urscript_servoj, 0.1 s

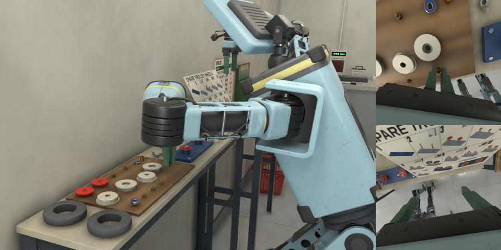R joints 17 129 44 113 -44 97 -135, 365 -300 285, 0 0 -100, 0 -100 0, 110. L joints 123 54 -91 127 -87 90 -137, 407 217 35, 1 -1 -100, -50 -87 0, 11. Torso joints 380. Base. Camera -41 1190 421, 36 -90 -24, -93 -38 2
servoj([0.2984, 2.2432, 0.7640, 1.9711, -0.7749, 1.6843, -2.3573]) # right
rq_move(0) # right
servoj([2.1488, 0.9408, -1.5852, 2.2198, -1.5136, 1.5736, -2.3883]) # left
rq_move(230) # left
set_torso([0.380])
set_base([0.000, 0.000, 0.0000])

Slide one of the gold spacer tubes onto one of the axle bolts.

servoj([0.2980, 2.2423, 0.7633, 1.9712, -0.7759, 1.6842, -2.3580]) # right
servoj([2.1860, 0.8048, -1.5541, 2.1774, -1.4569, 1.6012, -2.2931]) # left
rq_move(255) # left
set_base([0.000, 0.000, -0.0001])
